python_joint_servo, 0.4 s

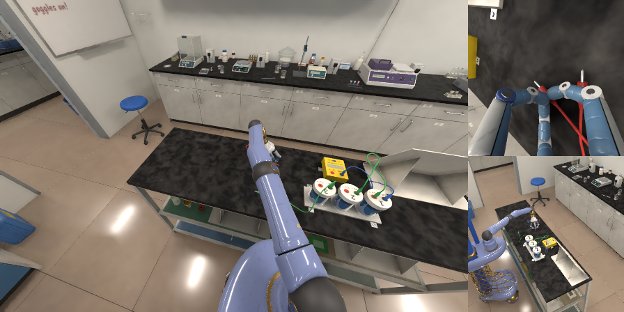R joints -31 84 -53 25 23 94 -64, 649 99 12, -11 -54 -84, 21 81 -55, 3, tips 0 -3 129, 12 4 132, -13 4 132. Torso joints 531. Base. Head 15 47. Camera 17 172 705, 66 18 -73, 26 -97 0
arm.servo_j([-0.536, 1.467, -0.926, 0.444, 0.401, 1.639, -1.118])
arm.gripper.move(0.003)
arm.move_thumb(0.000, -0.003, 0.129)
arm.move_index(0.012, 0.004, 0.132)
arm.move_middle(-0.013, 0.004, 0.132)
torso.move(0.531)
base.move(0.000, 0.000, 0.000)
head.move(0.260, 0.821)

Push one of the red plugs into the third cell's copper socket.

arm.servo_j([-0.617, 1.375, -0.935, 0.638, 0.380, 1.575, -1.164])
arm.gripper.move(0.000)
arm.move_thumb(0.000, -0.002, 0.128)
arm.move_index(0.000, 0.001, 0.124)
arm.move_middle(-0.001, 0.002, 0.125)
head.move(0.259, 0.821)
